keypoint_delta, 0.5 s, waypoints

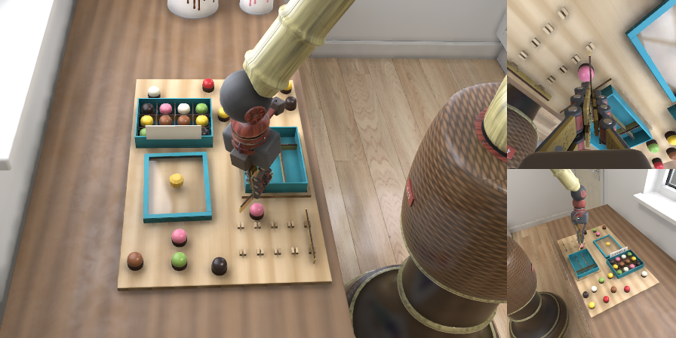R 67 849 735, 14 97 19, -85 2 53, 1. Base. Camera 1722, 5 74 67, 100 -7 0

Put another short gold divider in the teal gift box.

R506496593525496473547496481 B500500500
